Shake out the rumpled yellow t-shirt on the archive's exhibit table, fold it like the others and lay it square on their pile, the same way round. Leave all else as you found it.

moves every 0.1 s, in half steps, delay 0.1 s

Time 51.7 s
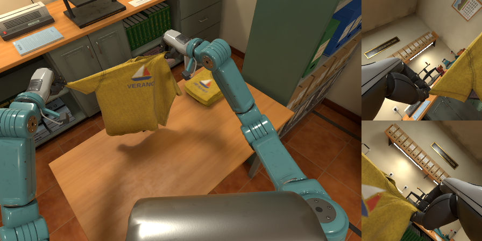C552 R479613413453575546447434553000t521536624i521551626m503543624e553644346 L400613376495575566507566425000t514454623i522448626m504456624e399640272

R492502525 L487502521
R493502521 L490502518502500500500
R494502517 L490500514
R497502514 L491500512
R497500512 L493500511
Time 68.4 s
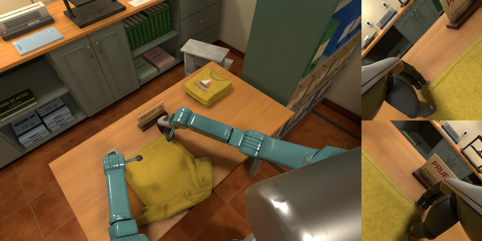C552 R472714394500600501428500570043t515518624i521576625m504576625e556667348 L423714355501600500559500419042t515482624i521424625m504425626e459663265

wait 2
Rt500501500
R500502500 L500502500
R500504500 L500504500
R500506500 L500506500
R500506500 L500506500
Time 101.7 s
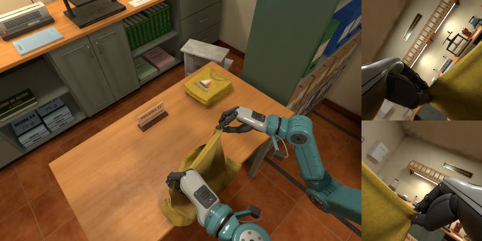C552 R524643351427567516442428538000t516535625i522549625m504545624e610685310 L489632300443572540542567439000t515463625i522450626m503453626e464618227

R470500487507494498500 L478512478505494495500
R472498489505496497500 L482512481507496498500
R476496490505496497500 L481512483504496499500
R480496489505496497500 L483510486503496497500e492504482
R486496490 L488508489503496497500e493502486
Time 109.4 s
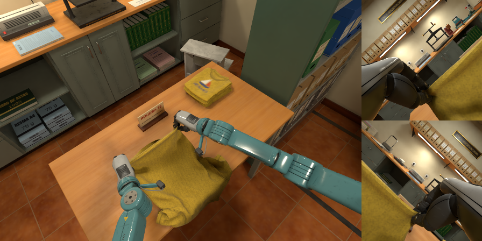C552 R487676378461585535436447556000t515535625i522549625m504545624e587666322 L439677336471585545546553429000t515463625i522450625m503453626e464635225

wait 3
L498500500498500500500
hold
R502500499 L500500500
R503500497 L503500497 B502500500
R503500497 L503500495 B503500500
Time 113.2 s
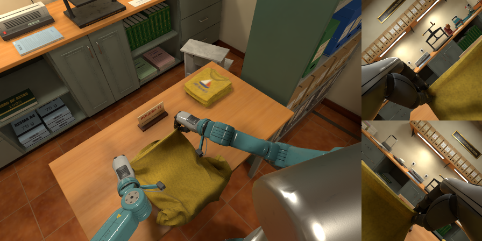C552 R487676377460585535436447556000t515535625i522549625m504545624e586685346 L440677335472585544546553428000t515463625i522450625m503453626e431638231

R519500472 L519500472 B515498500
R519500474 L521500474e499496487 B515498500
R516502475 L516500475 B515499500
R516500477 L514500477 B514499500
R516500477 L516502475 B513499500
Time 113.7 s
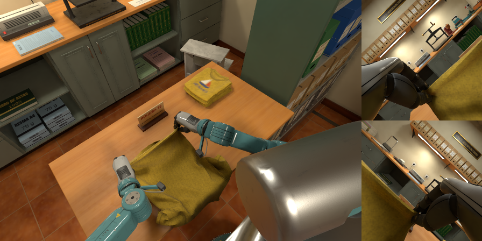C552 R487676377460585535436447555000t515535625i522549625m504545624e585687350 L439677335471585544546553428000t515463625i522450625m503453626e426638234

R516500477 L516500477 B512498500
R515500479 L515498479 B511498500
R513500480 L512500482 B511499500
R512500482 L512500482 B510499500
R510500484 L510502482 B509499500
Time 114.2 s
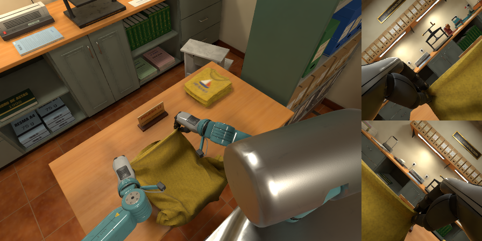C552 R487676377460585535436447555000t515535625i522549625m504545624e583689352 L440677335472585544546553428000t515463625i522450625m503453626e423638236

R510500486 L510500484 B508499500
R510500486 L509500488 B508499500
R507500487 L507500489500498500500 B507499500
R506500491 L506500491 B506500500
R506500491 L506500491 B504500500
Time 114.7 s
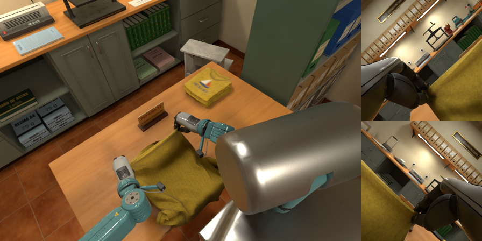C552 R487676377460585535436447555000t515535625i522549625m504545624e582690354 L440677335471585544547552429000t515463625i522450625m503453626e421639237

R504500493 L504500493 B503500500
R503500495 L503500495 B502500500
hold
hold
hold
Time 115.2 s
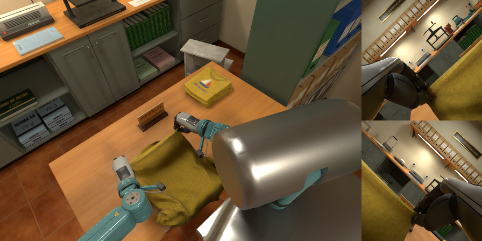C552 R487676377460585535436447555000t515535625i522549625m504545624e582690354 L440677334471585544547552429000t515463625i522450625m503453626e420639237

hold
hold
R500500500
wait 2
R499502504 L497502503
R496504509499500498500 L496504509498500500500
R490506514497500497500 L492508517497500497500
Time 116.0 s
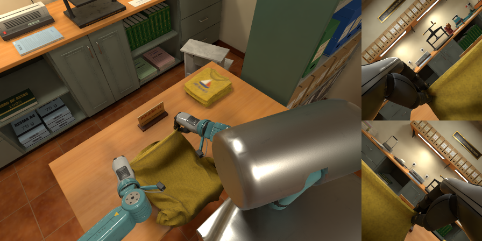C552 R487677377461585535435448555000t515535625i522549625m504545624e582690355 L439677335471585543547552429000t515463625i522450625m503453626e420639238

R487508520495502497500 L487510521495500497500
R483512527495502495500 L481512526495500497500
R480516532496502493500 L476514531493498494500
R475520535494502492500 L473518537493498494500
R473522535494500492500 L472520539491500494500
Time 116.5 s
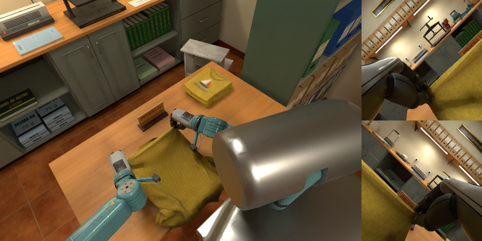C552 R482681384466589531434454559000t515535625i522549625m504545624e577688357 L434681342474589538549546426000t515463625i522450625m503453626e420639243

R474522533494500492500 L477522538491500494500e501494531
R476524531494502492500 L477522536491500494500e502494533
R478526534492504492500 L479522536491498494500e502496533
R477526536490502491500 L477522538490496491500
R475526535490502489500 L477526536488498491500
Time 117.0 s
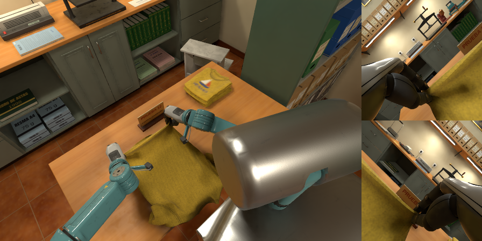C552 R476687393473593525431463563000t515535625i522548625m504545624e571685360 L428687352480593530553536423000t515463625i522450625m503453626e421638252

R474528533488504489500 L473528535488498491500
R474530531488504489500 L474530531487496493500
R474532531490502489500 L478532530487496493500
R479536528492502490500 L481536528489498493500
R480540522492500492500e484480517 L481540528492500492500
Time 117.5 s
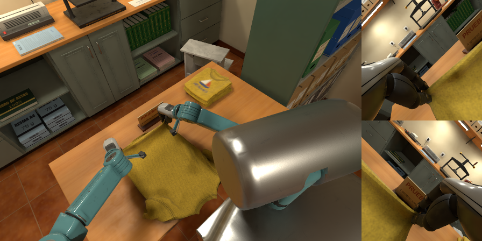C552 R470696401483597516430477568000t515535625i522548625m504545624e562681363 L423696360486597519557523421000t515463625i522450625m503453626e424639262

R485542519494500492500e492476525 L482542524492500492500
R489542522494500492500e491482519 L485544521493500494500
R490542518493500494500e488490505 L488544514493500496500
R488540514495500497500 L490544508495500497500
R491534510 L492536506
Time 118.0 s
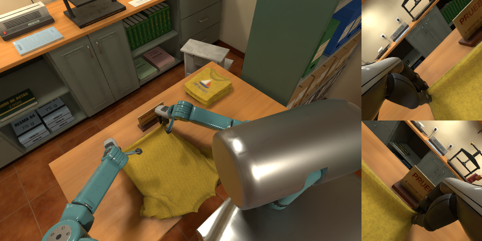C552 R467707405489599510429485569000t515535625i522548625m504545624e559677366 L419707364491599512558515420000t515463625i522450625m503453626e427643268

R494528507499500498500 L495530505498500500500
R497520505 L497522503498500500500e505502512
R497512503 L497514503
R500508502 L500506502
R500504500
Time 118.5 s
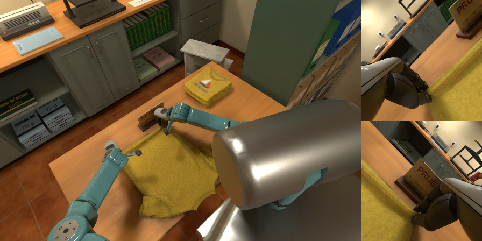C552 R466712406490599510429486569000t515535625i522548625m504545624e558677365 L418712365492599511558514420000t515463625i522450625m503453626e428644271

L500500500
hold
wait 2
Rt503528488i497483491m500495496 Lt503472487i497516492m502508495
Rt501513495i499497498m500507500 Lt502489495i499499499m501495499
R500500498t500496499i499513501m500517501 L501498502t500509499i500484500m500484500
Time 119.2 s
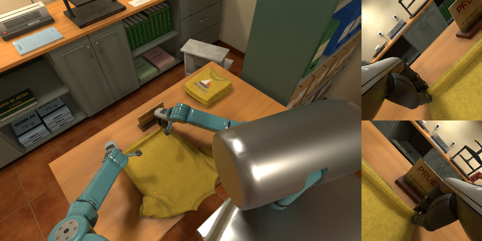C552 R466712406490599510429486569000t515536624i522549625m503546623e558677365 L418712365492599511558514420000t516463625i523450625m505451626e428644271

R500498498t500489500i499515500m501522503 Lt499516500i500479500m499474502
Rt500486501i499520500m501516501 L501496502t499520501i499481500m500478500
R500496502i500514499m500511500 L500494500t500512500i499488500m500488499
Rt500496500i500507500 Lt500504500i499496500m500498499
Ri500501500m500503500 Lm500501500
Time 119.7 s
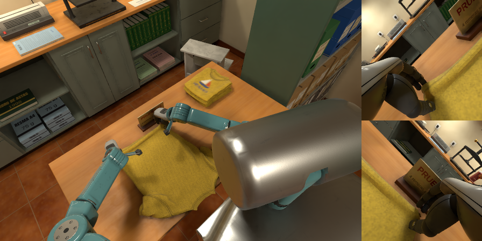C552 R466711406490599510429486569031t515523624i521570625m504569625e558677365 L418711365492599511558514420038t515480624i521427625m504427625e428644271

Rt500501500 Lt500499500
Ri500499500
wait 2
R500490498 L500490500
R503476497 L500478500
R505462495 L501466496
R507456496500498500500 L502458490500502500500
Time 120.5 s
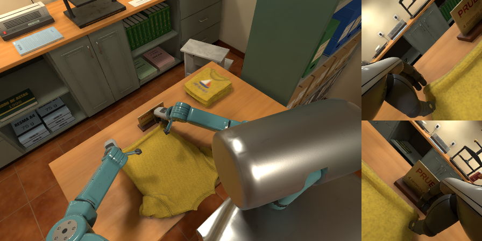C552 R466708406490599510429486569030t515524624i521570625m504570625e558676366 L418708365492599511558514420036t515479624i521428625m504428626e427642270

R511452498498492500500 L506448485498510500500
R516454502499482498500 L508442477498522500500
R523456506497474495500 L514438460497530497500
R529460509496470493500 L520438443497536497500e471448431
R534466512495470495500 L528442433497538497500
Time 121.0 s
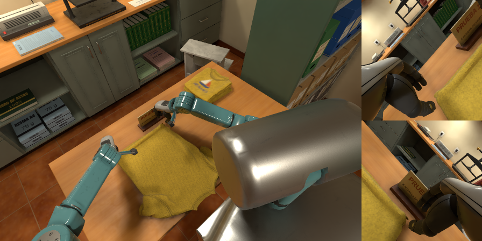C552 R470696406491599507420489558030t515524624i521570625m504570625e562673372 L421694358494599511544512411036t515479624i521428625m504428626e421632258

R540470514497470495500 L535452430497538497500
R542476512497468495500 L541462432495538497500
R539480509497468495500 L545470433494538499500
R533482508497470495500 L544478436494538499500
R527484508497472495500 L545486441494540499500
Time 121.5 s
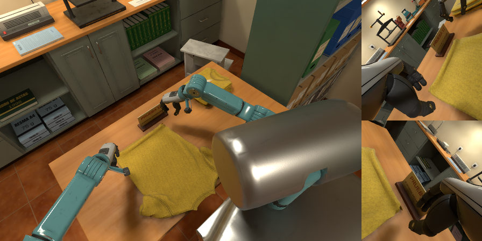C552 R480690409494600503406494534030t515524624i521570625m504570625e570668379 L431683341498600509512509401036t515479624i521428625m504428626e419625241

R525488508499472496500 L546492447494540499500e501482461
R524490504499474496500 L545494451494538501500
R523490506499474496500 L545494451494538501500
R521492505499474498500 L543494451494538501500
R518496504499474498500 L540496454494536499500
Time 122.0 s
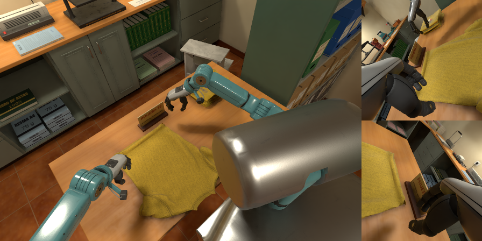C552 R487686410497600501401497510030t515524624i521570625m504570625e573664382 L442681327500600505478504403036t515479624i521428625m504428626e419622232

R516498504499478496500 L539498456494532499500
R512496503500482498500 L534500461494526501500
R510496502500486498500 L526500467496522501500
R506498501499488498500 L520500476496516499500
R504500501499492498500 L512500484498510500500
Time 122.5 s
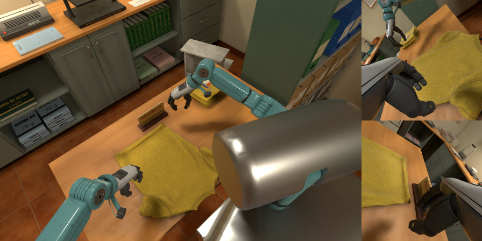C552 R490685411499600500400499492030t515524624i521570625m504570625e573661384 L451680317500600501454501411036t515479624i521428625m504428626e420623227

R500500500500496500500 L506502493498506500500
hold
L500500500
hold
hold
R490502489t500502500 L500502498500502500500t500499500i500501500m500501500
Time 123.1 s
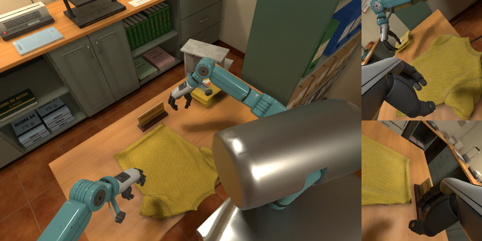C552 R490685411500600500401500490030t515524624i521570625m504570625e573661384 L452680315500600499451500413036t515479624i521428625m504428626e420623227

R479504476t501509498i500495499m500498499 L499506494500504500500t501492499i500506499m500503499
R458508453500498500500t500502500i500499500m500499500 L497514487500508500500t500498500i500502500m500501500
R442512435t500509498i500495499m500497499 L496520481500512500500t501491499i500506499m500504499
R427514425500496498500t499497501i500501501m500499501 L495522478502514500500t500502500i500498500m500500501
R421514426t500502500i500498500m500499500 L495524478500516500500
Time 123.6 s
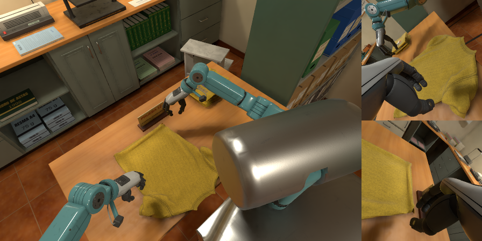C552 R481688400500600500401500489021t515531623i521566625m504568625e565664380 L452683312500600500445500416026t516473624i521432625m504431625e420624224

R419514425500496500500t500495501i500502501m500500501 L495524478500516500500t499505501i500497501
R421516426 L497522479500516500500
R424516424i500501500 L495522478500514500500m500500499
R427514427500498500500 L494522480500514502500
R444512443 L495518485500512500500
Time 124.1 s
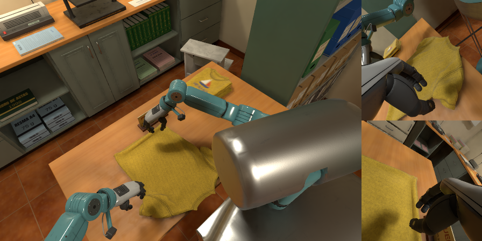C552 R460692380501600500401501486025t515527624i521567625m504568626e549664372 L450689307500600500434500425033t515477625i521430626m504430625e421627221

R464508463500498500500 L498512491500508500500
R483504484 L499506496
R493502494
hold
hold
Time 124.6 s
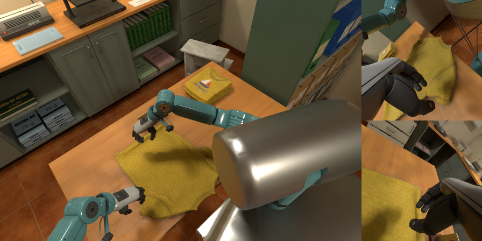C552 R453693374501600500401501485025t515527624i521567625m504568626e544664369 L450692305500600500431500428033t515477625i521430626m504430625e421627221

R502500500
B502497505
B509489519
R500500502 B518479536
B523472548
B524471549
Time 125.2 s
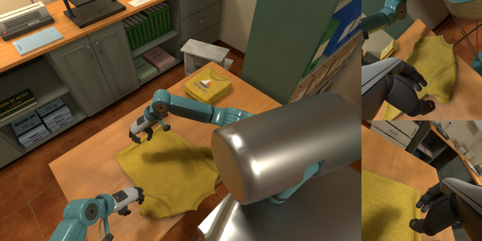C552 R447693374501600500403501478025t515527624i521567625m504568626e536664378 L448692305500600500436500423033t515477625i521430626m504430625e428627218

B519476540
B510487523
hold
hold
hold
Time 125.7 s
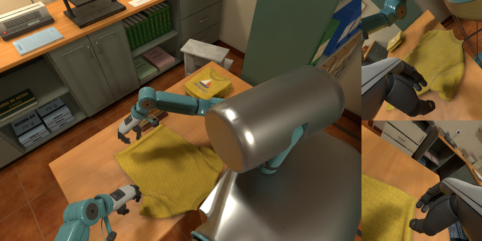C552 R439693374501600500405501468026t515527624i521567625m504568626e529664385 L447692305500600500444500417033t515477625i521430626m504430625e433627217

hold
hold
hold
R491500494 L502500500
R480502489 L506502501
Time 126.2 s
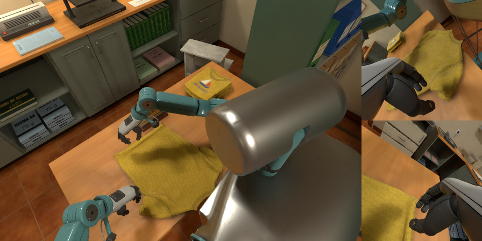C552 R439693373501600500405501468026t515527624i521567625m504568626e529663384 L447692305500600500444500417033t515477625i521430626m504430625e433627217

R464508479 L512508501500502500500
R451514474 L515516499500504500500
R445520470e458468469 L518524500500504500500
R447522471e460460476 L518530500500504500500
R455528475501500502500e465464475 L518534502500504500500
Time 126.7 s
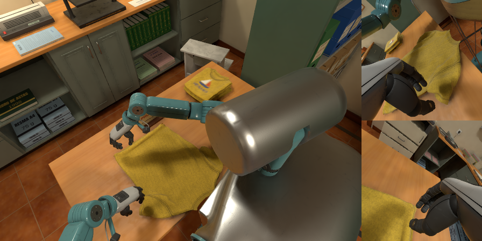C552 R428696367501600500405501468026t515527624i521567625m504568626e519656377 L450695305500600500442500418033t515477625i521430626m504430625e433629219

R461532481e468470470 L514536503500504500500
R470536487e473476469 L512540501
R478540491e474480469 L508542502500502500500
R483548494e477484466 L503546503
R487552495e477484458 L501548502
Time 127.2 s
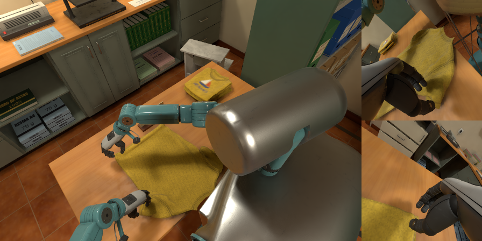C552 R419706363501600500405501468026t515527624i521567625m504568626e512650369 L453706306500600500440500420033t515477625i521430626m504430625e432633222

R493542496e479484458 L500538500
R498526500e484484465 L500524500
R500512502e490490481 L500512500
Re498496493
hold
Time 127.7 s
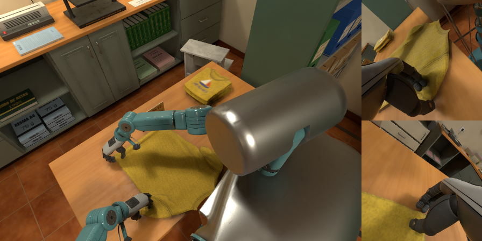C552 R418713363500600500405500468026t515527624i521567625m504568626e508647362 L454713306500600500440500420033t515477625i521430626m504430625e432636224

hold
hold
hold
R500504500 L500502500
R500506500 L500504500
R500506498 L500506500
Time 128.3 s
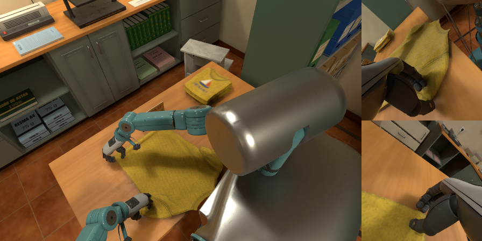C552 R418714363500600500405500468026t515527624i521567625m504568626e508646361 L454713306500600500440500420033t515477625i521430626m504430625e432636224

R502506499 L500506498
L500506498
L500506500
hold
Rt500499500
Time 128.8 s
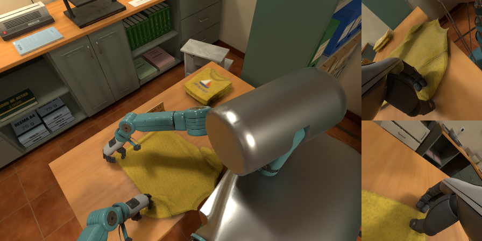C552 R418714363500600501405500468025t515527624i521567625m504568626e508647361 L454714306500600500440500420032t515477625i521430626m504430625e432636224

Lm500499501
Rt500498500
Li500499500
R500504500t501498501
R500506500
L498504500
Li500499500
L500504500
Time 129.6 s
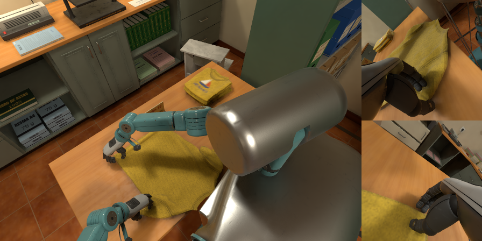C552 R418714363500600501405500468025t515527624i521567625m504568626e507646360 L454714306500600500440500420032t515477625i521430625m504430625e432636224

Rt501498501
hold
Rt501497500
R502508500t501497500
Rt501505500i500496500m500494500 Lt500494500i500504500m500505500
R502506500t500504500
Rt501504500i500496500m500494500 Lt500494500i500504500m500505500
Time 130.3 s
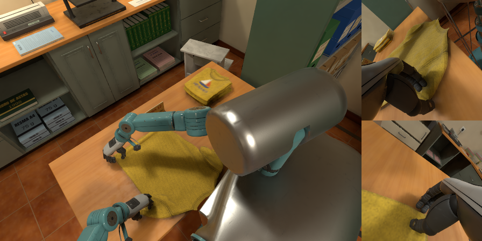C552 R419714363500600501405501468020t515528625i521565625m504564626e507646360 L454714306500600500440500420026t515474625i521432625m504433625e432636224

Rt500505500i500495500m500494500 Lt500495500i500504500m500505500
Rm500494500 L499506498t500495500i500504500m500505500
Rt500505500i500495500m500494500 Li500504500m500505500
Rt501506500i500495500m500494500 Lt500495500i500504500m500505500
Rt501507499i500495500m500494499 Lt500495500i500504500m500505500
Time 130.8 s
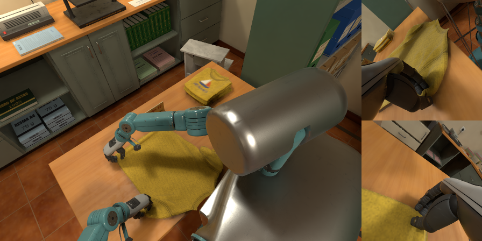C552 R419714363500600501405501468009t515532625i521558625m504555626e508646361 L454714306500600500440500420013t515467625i521437625m504440625e432636224

Rt501507499i500495500m500494499 Lt500495500i500504500m500505500
Rt500507500i500495500m500494500 Lt500495500i500504500m500505500
Ri500494500m500495500 Lt500495499i500504500m500505500
Rt500501500i500494499 Lt500494499i500504500m500505500
Ri500494498 Lt500494500i500505500m500505500
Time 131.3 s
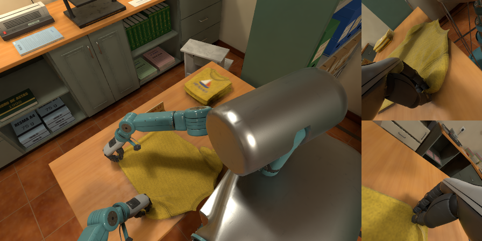C552 R418714363500600501405500468000t515537626i521551626m504549626e508646361 L454714306500600500440500420002t515461625i521443625m504446625e432636224

Rt501516495i499492497m500495497 Li500505500m500505500
Rt503527490i499487494m501492495 Lt500493500i500506500m500501500
Rt504535484i498482490m501489493 L497506497t500498499i500507499m500500499
R500506500
Ri497487493 Lt501483495i499512496m501508498
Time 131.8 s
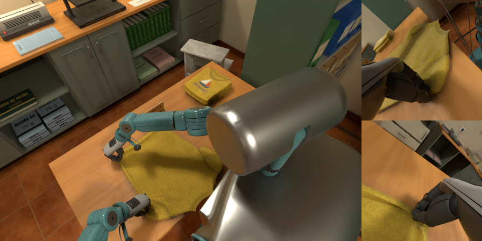C552 R418714363500600500405500468000t515542624i521545623m505549626e508647361 L454714306500600500440500420000t516462626i521446626m504447626e432636224

R500506500 L498504500t502471490i498518493m501512496
Lt503462484i497523489m501514494
L498506500t503462483i497524489m501513493
Lm501513493
hold
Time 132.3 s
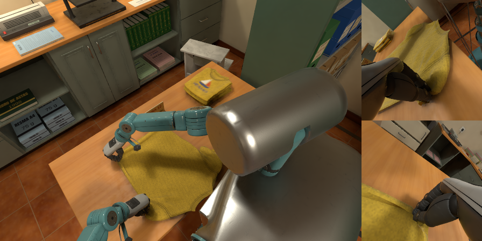C552 R418714363500600500405500468000t514542624i521547624m505549626e508647361 L454714306500600500440500420000t516459626i522448626m502453625e432636224

Lt503462483
Lm503510495
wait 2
Re495494488
R501506502 L498504500
R501504504e502504507 L500500500
R501502506e509514521 L503494503
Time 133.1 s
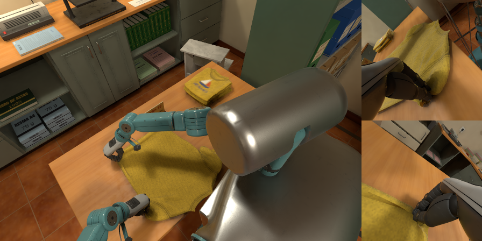C552 R418714363500600500405500468000t514542624i521547624m505549626e507646360 L454714306500600500440500420000t516459626i522447626m502453625e432636224

R504496509e513516530 L507488506
R506492510e516516535 L512480511
R509486513e519512540 L519472515
R512486511e519510542 L522468518500502500500
R512484511498498500500e517504539 L522468522
